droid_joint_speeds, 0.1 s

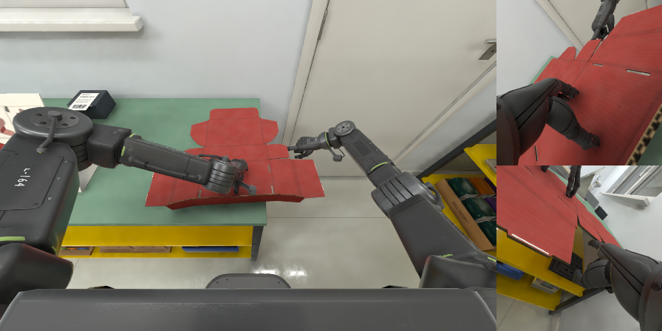R joints 50 28 -47 42 104 -69 -89, 594 -202 707, 5 23 -97, 21 95 23, 19, tips 15 46 97, 23 120 82, 5 33 54, -8 31 49, -24 30 46. L joints 84 28 -116 119 29 -66 96, 447 25 773, 2 0 -100, -96 29 -2, 81, tips 13 7 103, 18 -89 104, 3 -90 105, -11 -90 102, -24 -88 86. Torso joints 647. Base. Head 0 54. Camera 125 -1 1307, 58 0 -81, 0 -100 0

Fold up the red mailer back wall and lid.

[-0.03, -0.17, 0.01, 0.05, -0.04, 0.10, 0.05, 0.77, 0.000, 0.000, 0.000, 0.000, 0.000, 0.000, 0.000, 0.000, 0.000, 0.000, 0.000, 0.000, 0.000, 0.000, 0.000, 0.00, 0.00, 0.00, 0.00, 0.00, 0.00, 0.00, 0.00, 0.000, 0.000, 0.000, 0.000, 0.000, 0.000, 0.000, 0.000, 0.000, 0.000, 0.000, 0.000, 0.000, 0.000, 0.000, 0.000, 0.000, 0.000, 0.00, 0.00, 0.00]
